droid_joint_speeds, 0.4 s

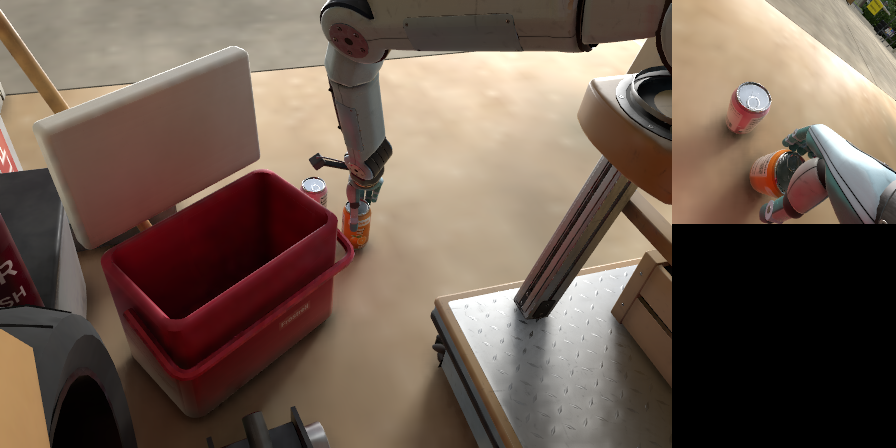R joints 53 103 -24 75 6 -11 60, 426 -606 91, 6 16 -98, -34 -93 -17, 86, tips 15 -4 124, 21 97 126, 4 98 125, -13 98 121, -27 95 107. Torso joints 329. Camera 766 324 988, -22 -69 -69, -96 26 4

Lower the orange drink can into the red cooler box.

[0.00, 0.00, 0.00, 0.00, 0.00, 0.00, 0.00, 0.23, 0.000, 0.019, 0.000, 0.000, -0.015, 0.000, 0.000, -0.017, 0.000, 0.000, -0.021, 0.000, -0.001, -0.029, 0.010, 0.000]
